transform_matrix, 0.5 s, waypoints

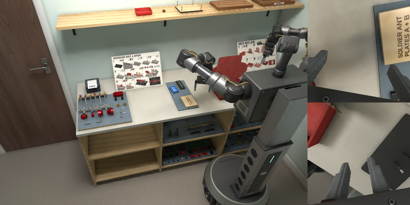R 530 -326 1048, 0 10 -100, 72 -69 -7, 30. L 472 226 910, -1 1 -100, 40 92 0, 102. Base. Camera -801 983 2037, 72 -20 -66, -27 -96 0
right matrix: 0.697 0.717 -0.002 0.530 0.714 -0.693 0.100 -0.326 0.070 -0.071 -0.995 1.048; gripper: 0.030
left matrix: -0.915 0.403 -0.007 0.472 0.403 0.915 0.007 0.226 0.009 0.004 -1.000 0.910; gripper: 0.102
base: 0.000 0.000 0.000

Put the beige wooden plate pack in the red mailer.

right matrix: 0.698 0.716 -0.001 0.530 0.713 -0.694 0.098 -0.325 0.069 -0.069 -0.995 1.048
left matrix: -1.000 -0.013 -0.003 0.474 -0.013 1.000 0.011 0.331 0.002 0.011 -1.000 0.868; gripper: 0.110
base: 0.000 0.000 0.001
